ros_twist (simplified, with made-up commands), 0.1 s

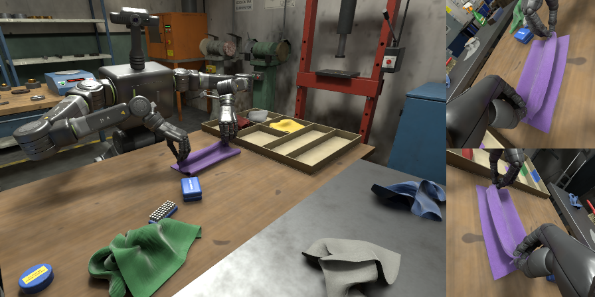R 454 -95 854, 4 3 -100, 68 73 5, 0, tips 13 42 124, 21 55 126, 3 57 127, -13 48 121, -27 49 109. L 461 128 852, 3 -3 -100, -69 72 -5, 0, tips 16 -45 122, 16 -60 127, 3 -53 125, -12 -49 122, -28 -51 109. Base. Camera 1167 -585 1272, -64 64 -42, 71 70 -2

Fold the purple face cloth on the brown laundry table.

right_twist: {linear: {x: -0.013, y: -0.003, z: -0.046}, angular: {x: 0.00, y: 0.00, z: 0.00}}
right_gripper: {position: 0.000}
right_thumb: {thumb_x: 0.000, thumb_y: 0.000, thumb_z: 0.000}
right_index: {index_x: 0.000, index_y: 0.000, index_z: 0.000}
right_middle: {middle_x: 0.000, middle_y: 0.000, middle_z: 0.000}
right_ring: {ring_x: 0.000, ring_y: 0.000, ring_z: 0.000}
right_little: {little_x: 0.000, little_y: 0.000, little_z: 0.000}
left_twist: {linear: {x: -0.011, y: 0.002, z: -0.045}, angular: {x: 0.00, y: 0.00, z: 0.00}}
left_gripper: {position: 0.000}
left_thumb: {thumb_x: 0.000, thumb_y: 0.000, thumb_z: 0.000}
left_index: {index_x: 0.000, index_y: 0.000, index_z: 0.000}
left_middle: {middle_x: 0.000, middle_y: 0.000, middle_z: 0.000}
left_ring: {ring_x: 0.000, ring_y: 0.000, ring_z: 0.000}
left_little: {little_x: 0.000, little_y: 0.000, little_z: 0.000}
cmd_vel: {linear: {x: 0.000, y: 0.000}, angular: {z: 0.00}}
